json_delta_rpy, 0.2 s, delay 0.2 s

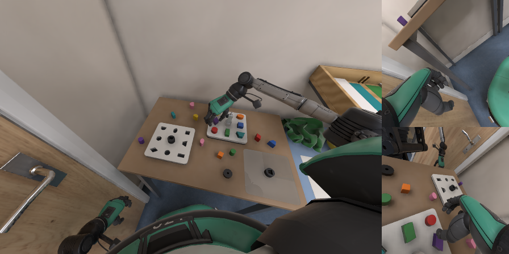R 466 -262 887, 9 2 -100, -14 99 1, 47, tips 15 16 125, 24 78 125, 6 78 126, -10 40 66, -21 39 59. L 245 238 644, 0 1 -100, -88 47 1, 40, tips 15 -19 125, 21 -74 125, 4 -74 125, -12 -75 122, -27 -77 109. Base. Camera 105 -22 1352, 60 -19 -78, -28 -96 2

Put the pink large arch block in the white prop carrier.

{"right": {"position": {"x": 26.8, "y": 14.1, "z": 0.8}, "rotation": {"roll": 0.0, "pitch": -1.7, "yaw": -15.4}}}
